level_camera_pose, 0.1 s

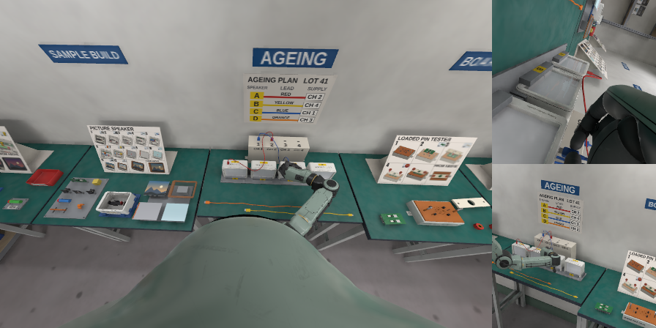R 232 761 541, -12 30 94, -99 -5 -11, 0, tips 23 42 129, 25 67 131, 9 54 76, -14 51 67. Base. Camera 1676, 0 81 58, 100 0 0
R558690385488530594401495489000t500500500i500500500m500500500r500500500 B500500500

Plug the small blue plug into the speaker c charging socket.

R558691385496530595400495498000t502508496i502492495
